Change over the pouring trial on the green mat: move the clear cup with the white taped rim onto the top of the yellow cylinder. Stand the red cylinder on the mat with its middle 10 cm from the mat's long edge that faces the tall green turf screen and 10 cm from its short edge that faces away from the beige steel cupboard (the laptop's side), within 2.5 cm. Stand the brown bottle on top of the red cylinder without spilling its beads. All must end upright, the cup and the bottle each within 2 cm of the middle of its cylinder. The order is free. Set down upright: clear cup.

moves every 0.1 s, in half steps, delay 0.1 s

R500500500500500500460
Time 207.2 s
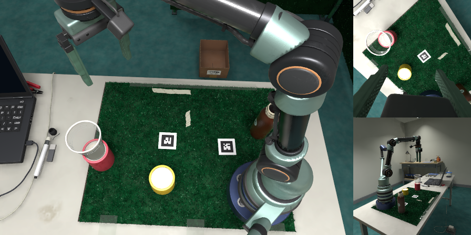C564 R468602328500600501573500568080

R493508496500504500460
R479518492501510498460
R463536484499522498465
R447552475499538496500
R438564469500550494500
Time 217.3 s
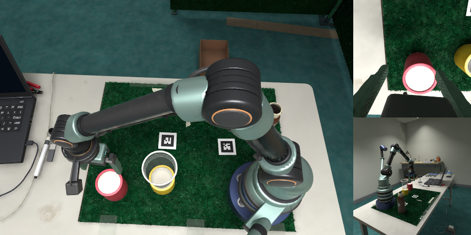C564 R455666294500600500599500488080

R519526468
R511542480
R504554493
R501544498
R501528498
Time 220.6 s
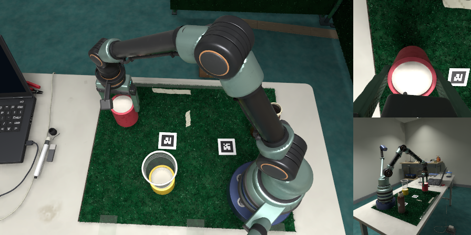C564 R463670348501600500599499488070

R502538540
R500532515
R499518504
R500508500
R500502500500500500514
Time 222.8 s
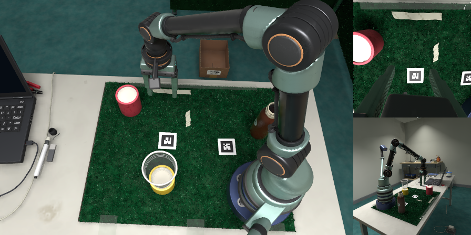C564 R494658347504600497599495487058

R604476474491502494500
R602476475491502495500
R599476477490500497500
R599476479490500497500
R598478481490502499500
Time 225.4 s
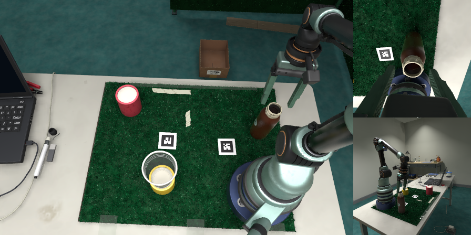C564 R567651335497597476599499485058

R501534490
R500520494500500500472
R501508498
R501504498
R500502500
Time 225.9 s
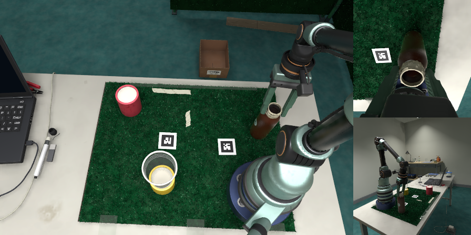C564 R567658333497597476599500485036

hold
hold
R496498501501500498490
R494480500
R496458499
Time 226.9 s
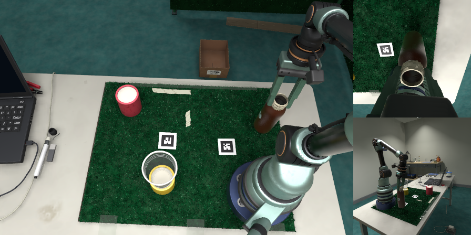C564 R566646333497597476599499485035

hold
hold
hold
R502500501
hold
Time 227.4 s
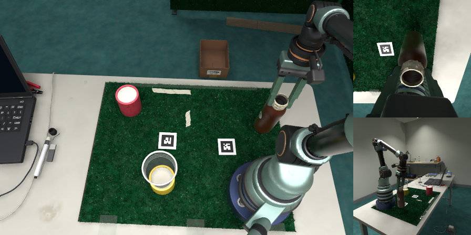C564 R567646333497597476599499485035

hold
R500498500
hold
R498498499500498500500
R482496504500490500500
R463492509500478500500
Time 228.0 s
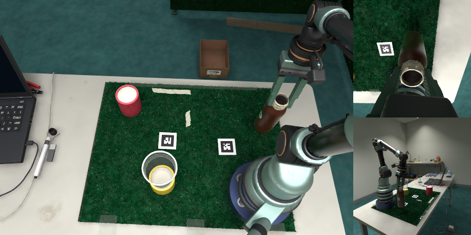C564 R566645333497597476599500486035

R438484515500462500500
R421478518500450500500
R412476520499448502500
R413478522499450502500
R413476524499456502500
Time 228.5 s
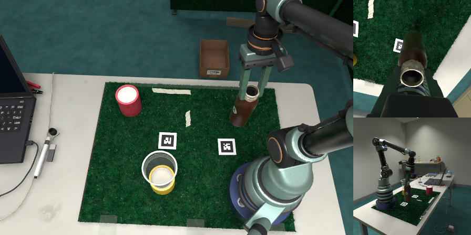C564 R545641337507597477597499525035

R410476526499458502500
R411476524499462502500
R409476523499466502500
R406476525501470502500
R402476526502474501500
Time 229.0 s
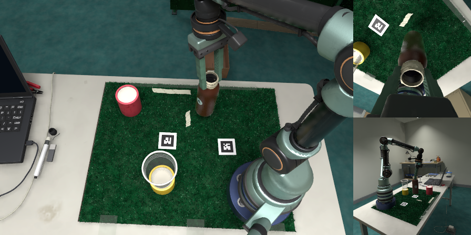C564 R519634343514597480582499557035

R402476526500476500500
R400476527500478500500
R402480528501480502500
R398484526501482502500
R398488525500484500500
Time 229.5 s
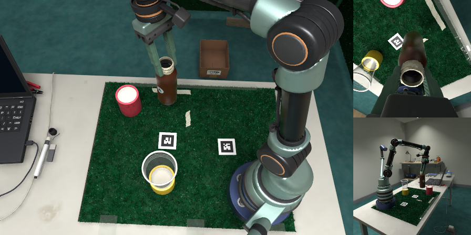C564 R492628349518597484569500572035

R398490525500486500500
R403498524501488502500
R409506523501490502500
R436518516501492502500
R464528509
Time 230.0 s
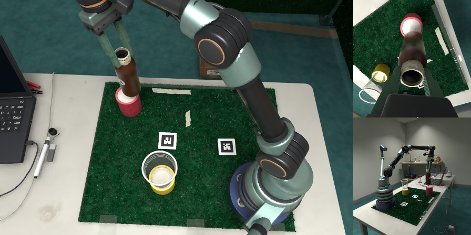C564 R466628355520597486560500580035

R484520504500498500500
R495508503
hold
hold
hold
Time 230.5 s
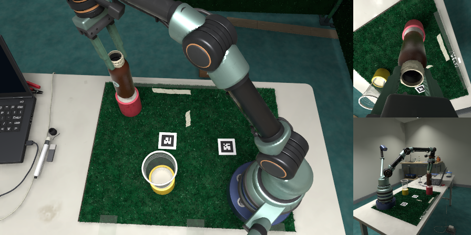C564 R464631356520597486559500581035

hold
R500516500
R499534502
R499532502
R499520502
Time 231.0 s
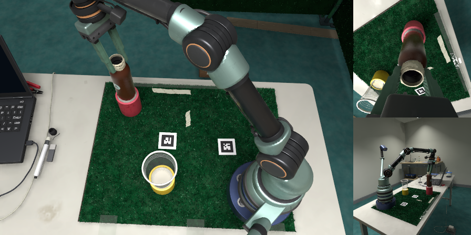C564 R464636356520597486559500581035

R500508500
hold
hold
hold
hold
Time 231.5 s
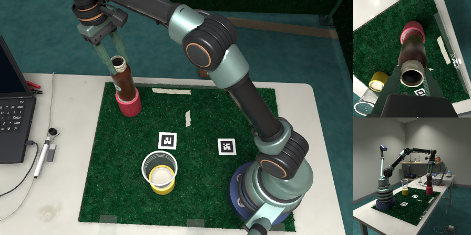C564 R464637356519597486559500581035

hold
R497504495500500500517
hold
hold
hold
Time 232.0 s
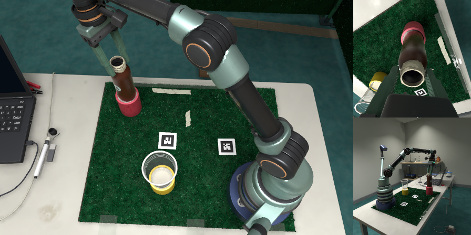C564 R464637356519597486559500581052

R500496500500500500528
R499476502
R499452502
R498424499
R496406499
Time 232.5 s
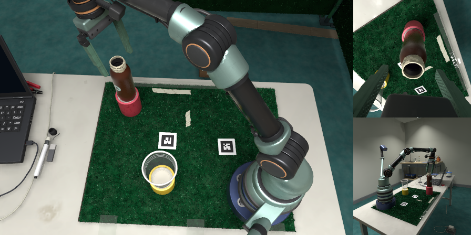C564 R463628356519597486559500581080

R498412499
R501436498
R501466498
hold
hold
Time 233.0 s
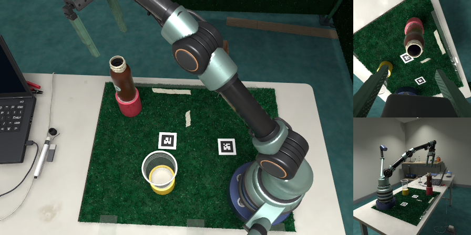C564 R463613356519597486559500581080

hold
hold
hold
hold
hold
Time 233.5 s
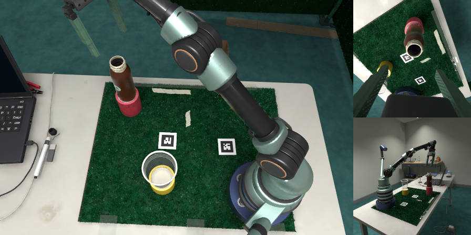C564 R463614356520597486559500581080

hold
hold
hold
hold
hold
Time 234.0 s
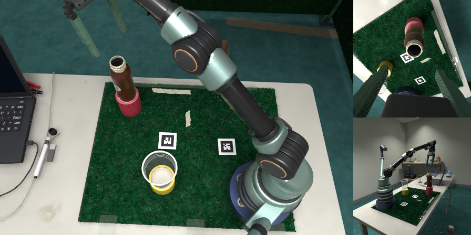C564 R463614356520597486559500581080

done
